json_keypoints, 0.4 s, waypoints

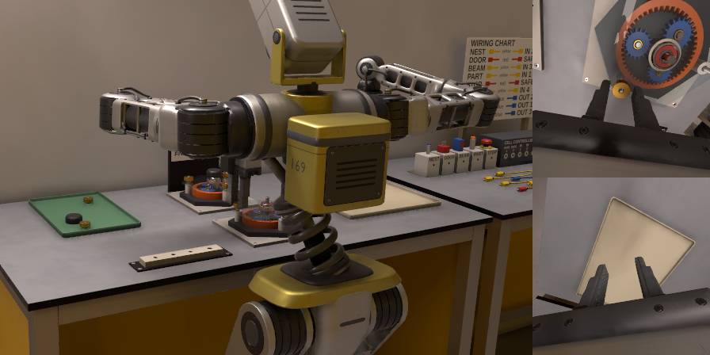R 319 -394 1022, 0 0 -100, 79 61 0, 40. L 325 -20 920, 0 0 -100, -100 -8 0, 32. Base. Camera -1112 825 1409, 82 -52 -25, -53 -85 4
{"right": {"points": [318.8, -393.4, 1141.7, 294.9, -412.2, 1021.8, 342.1, -375.6, 1021.6]}, "left": {"points": [325.5, -20.3, 1040.5, 299.4, -22.2, 920.5, 351.2, -17.8, 920.4]}, "base": [0.0, 0.0, 0.000]}

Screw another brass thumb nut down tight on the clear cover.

{"right": {"points": [318.8, -393.2, 1141.9, 295.0, -412.0, 1022.0, 342.2, -375.4, 1021.8]}, "left": {"points": [330.4, -9.9, 1070.9, 304.7, -13.6, 950.9, 356.0, -5.5, 950.9]}}
